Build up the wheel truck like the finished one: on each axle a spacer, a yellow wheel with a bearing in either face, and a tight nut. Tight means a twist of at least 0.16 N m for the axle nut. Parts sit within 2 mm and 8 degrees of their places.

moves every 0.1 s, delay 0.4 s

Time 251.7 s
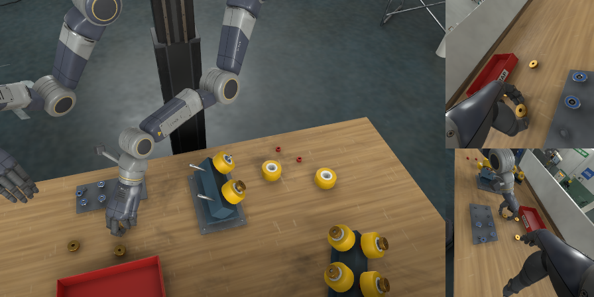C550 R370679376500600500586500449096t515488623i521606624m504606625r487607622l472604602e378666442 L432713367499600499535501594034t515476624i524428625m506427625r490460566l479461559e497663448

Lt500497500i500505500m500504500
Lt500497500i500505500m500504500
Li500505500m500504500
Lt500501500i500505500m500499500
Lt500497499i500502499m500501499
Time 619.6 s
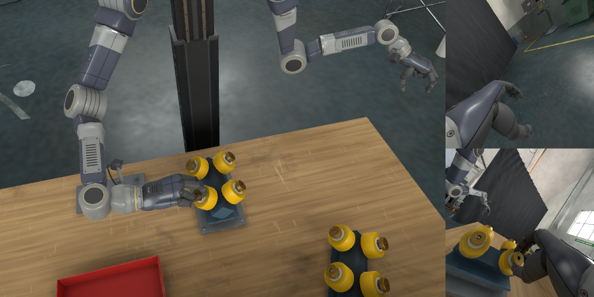C550 R481686370568571518573431496022t514528624i524565625m506565625r490540560l479539555e403664432 L666697485521597486407524526062t515492624i524415625m506415625r490460567l479461559e559680508

R499499501525526506500t503515496i499492498r500501499l500501499
R499499501525526506500e483495510
R499499501524525506500
R499499501523524506500t502515496r500501499l500501499e490492498
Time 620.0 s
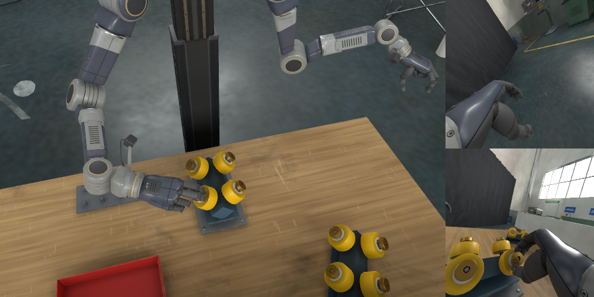C550 R481686370568571517568447449022t514528624i523565625m506565625r490541558l479540552e399668443 L666697485521597486407524526062t515492624i524415625m506415625r490460567l479461559e559680507

R499498501524524506500
R499498501524525506500
R499499501524526506500
R499498500525526506500
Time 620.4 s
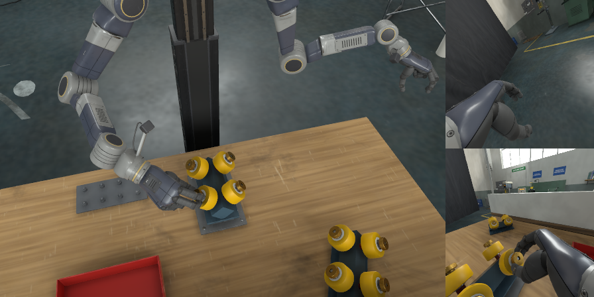C550 R481686370568571517540484410021t515528624i523565625m506565625r490541557l478541551e391666448 L666697485521597486407524526062t515492624i524415625m506415625r490460567l479461559e559680508

R500498500526526506500
R500499500526526506500
R499499500525526507500
R499499500525526507500
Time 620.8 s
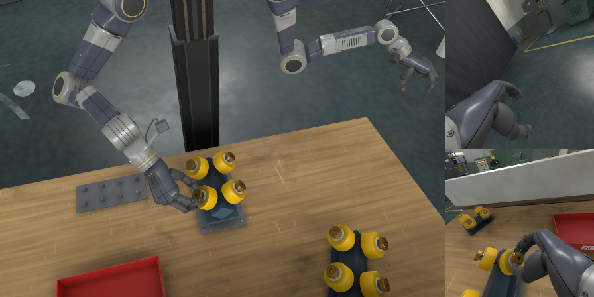C550 R481686370568571517503521402021t515529624i524565625m507565625r490542556l478542551e393664442 L666697485521597486407524526062t515492624i524415625m506415625r490460567l479461559e559680507

R500499500524525506500e517484470
R499499500522522505500
R499499501517517504500
R500499501511512503500
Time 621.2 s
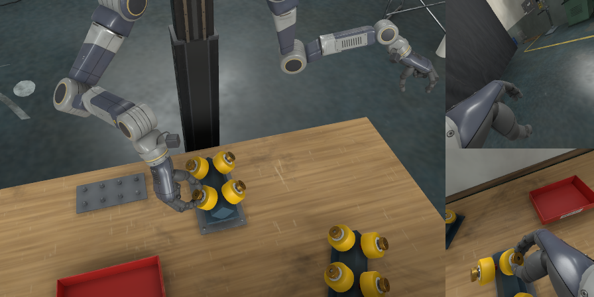C550 R482686370568571518468551420021t515528624i523564625m507565625r490542556l478542551e398660432 L666697485521597486407524526062t515492624i524415625m506415625r490460567l479461559e559680507

R500499501507507501500
hold
Rt503515496i499493498m499490496r499501500
R500499501500500500500
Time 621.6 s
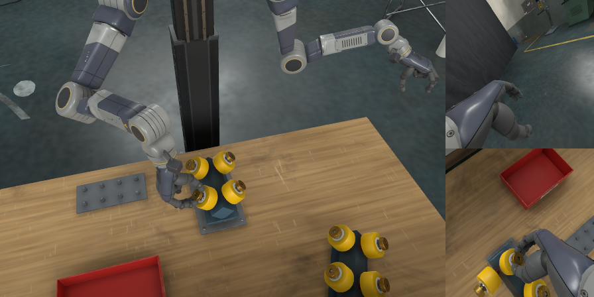C550 R482686370568571518440568457021t514528624i523564625m506565625r490542556l478542551e406655420 L666697485521597486407524526062t515492624i524415625m506415625r490460567l479461559e559680507

hold
hold
Rt502507498i499496499m500495498
Rt499500500i500499500m501500500
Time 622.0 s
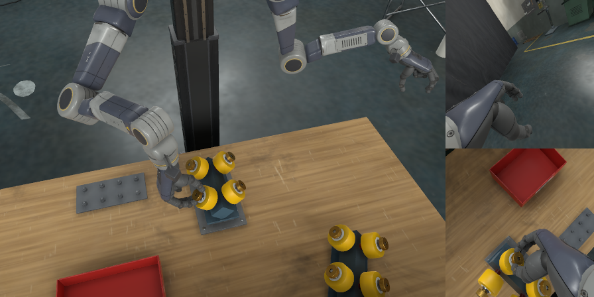C550 R482686370568571518438569463021t515528624i523564625m506565625r490542556l478542551e406654420 L666697485521597486407524526062t515492624i524415625m506415625r490460567l479461559e559680507

Rt500498500i500501500m500502500
Rt500497500i500503500m500503500
Rt500496500i500504500m500503500
Rt500494500i500506500m500506500r500499502l500499501
Rr500500504l501497503
Rm500503500r500499504l500499504
Rr501497504l501498504
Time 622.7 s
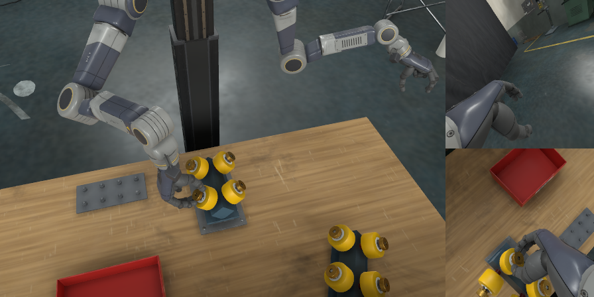C550 R482685370568571518438569463028t515525624i524568625m506569626r490543556l478542551e407654419 L666697485521597486407524526062t515492624i524415625m506415625r490460567l479461559e559679507

Rr500498504l501499506
R499500501498498499500r500498504
R499500501494494498500r500500502
R498500501488487497500r500500502
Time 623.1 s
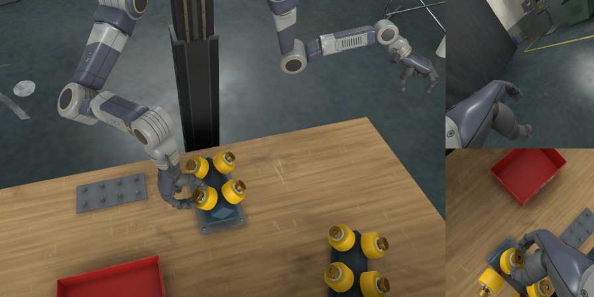C550 R482685370568571518438569463037t514521624i524573625m506573626r490541560l478540554e407654419 L666697485521597486407524526062t515492624i524415625m506415625r490460567l479461559e559679507

R499500501481480495500e483508518
R499500502474474493500r500500502
R498499502469469492500
R499498502467467492500e481516539
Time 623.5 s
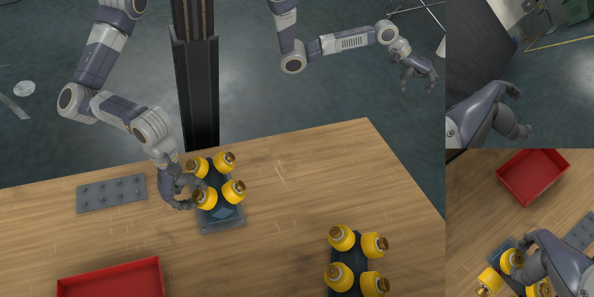C550 R482686370568571518444566450037t514520624i524573625m506573626r490540564l479539559e404656422 L666697485521597486407524526062t515492624i524415625m506415625r490460567l479461559e559680507

R500499502468467491500
R500500502470468492500e482503527
R499500501473473493500
R498500500476476493500
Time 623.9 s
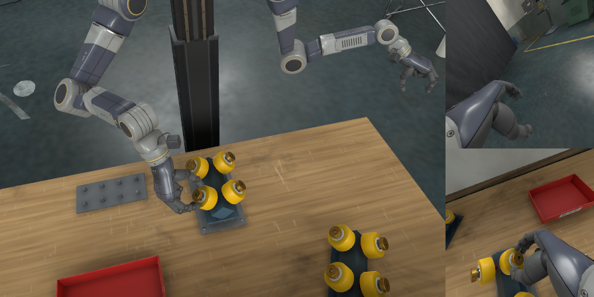C550 R482686371568571518484538409037t514520624i524573625m506573626r490540566l479539559e395663437 L666697485521597486407524526062t515492624i524415625m506415625r490460567l479461559e559680508

R498500500478477494500
R498500500477477494500
R498499501477477494500
R499499501476475494500e524516498
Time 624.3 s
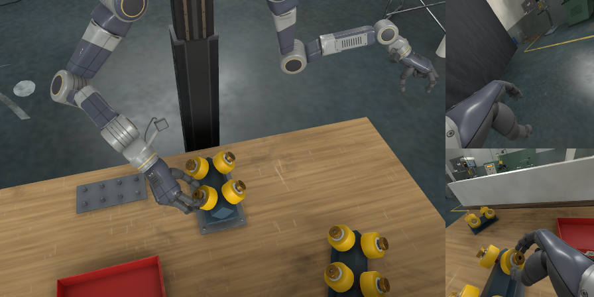C550 R482686371568571518528497404037t514520624i524573625m506573626r490540566l479539559e390664446 L666697485521597486407524526062t515492624i524415625m506415625r490460567l479461559e559680508

R500500501472471493500
R500501502469468492500
R498500501467467491500
R498499500466465491500
